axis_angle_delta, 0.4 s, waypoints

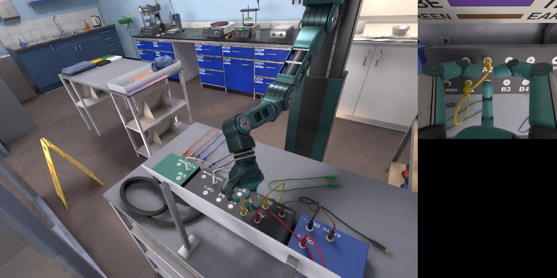R 695 13 934, 16 -2 -99, -50 -86 -7, 23, tips 0 -20 137, 17 10 136, -18 10 137. Base. Camera 1043 224 1503, -59 -54 -60, -59 79 -12

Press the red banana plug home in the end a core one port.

position: 0.1 1.1 2.7; rotation: -0.27 -0.07 0.96 11.5; gripper: 2.4; thumb: 0.0 0.0 0.0; index: 0.0 0.0 0.0; middle: 0.0 0.1 0.0
base: 0.0 0.0 0.0
